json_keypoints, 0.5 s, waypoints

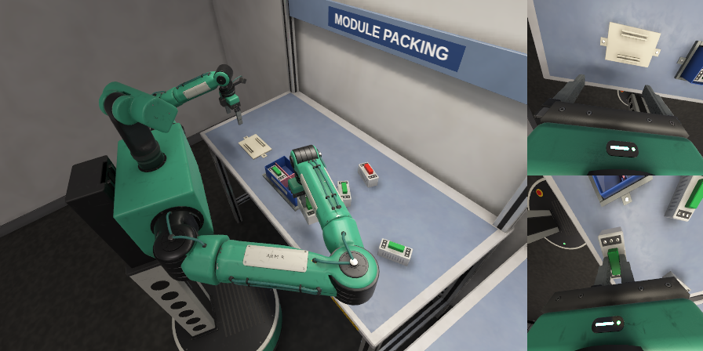R 470 -82 1018, 0 0 -100, 100 1 0, 17. L 353 502 1053, 0 0 -100, 24 -97 0, 110. Base. Camera 241 -691 1844, 11 69 -71, 94 -30 -15
{"right": {"points": [470.0, -82.3, 1138.3, 450.9, -82.3, 1018.3, 488.3, -82.0, 1018.2]}, "left": {"points": [353.8, 502.2, 1172.9, 369.3, 439.5, 1052.7, 337.7, 565.2, 1053.0]}, "base": [0.0, 0.0, 0.000]}

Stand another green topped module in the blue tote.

{"right": {"points": [472.9, 79.6, 1136.9, 463.0, 77.8, 1016.9, 482.9, 82.4, 1017.0]}, "left": {"points": [354.5, 503.0, 1172.1, 369.9, 440.3, 1051.9, 338.3, 566.1, 1052.3]}}
